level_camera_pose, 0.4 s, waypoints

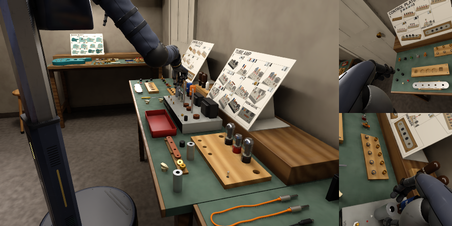R 47 323 1210, 0 100 0, 45 0 89, 37, tips 15 21 124, 23 73 125, 6 73 125, -10 41 64, -21 39 59. L -354 -4 1445, 0 100 0, -72 0 -69, 96, tips 15 12 123, 21 -106 124, 4 -106 125, -13 -107 122, -28 -104 102. Base. Camera 450, 0 38 92, 100 0 0
R512581552500600500545500589037t500500500i500500500m500500500r500500500l500500500 L412499611500600500428500431096t500500500i500500500m500500500r500500500l500500500 B500500500

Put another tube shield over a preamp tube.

R512577552500600500545500589037t500499500r500499502
